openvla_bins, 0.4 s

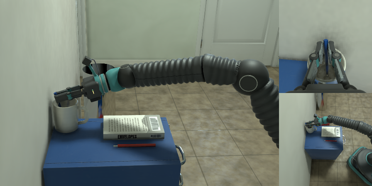R -261 12 1092, -95 29 -9, -21 -43 88, 11. Camera 610, 3 -90 -43

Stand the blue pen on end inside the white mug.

128 130 129 128 128 128 16
